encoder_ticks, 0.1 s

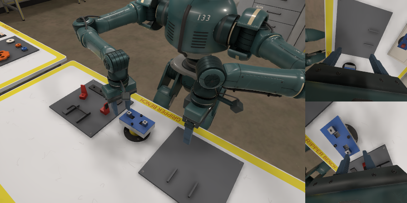R joints 83 24 -84 96 -97 93 1, 452 -58 913, 0 1 -100, 95 -32 0, 40. L joints 96 53 -88 110 -84 95 -33, 429 225 982, 1 0 -100, 100 0 1, 85. Torso joints 364. Base. Camera 825 345 1459, -60 -42 -68, -59 80 3
2987,2322,1093,3146,950,3110,2054,40,3145,2655,1042,3303,1088,3126,1678,85,364,0,0,2048

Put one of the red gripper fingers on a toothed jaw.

2984,2333,1098,3154,950,3116,2153,40,3145,2655,1041,3303,1088,3126,1678,85,364,0,0,2048
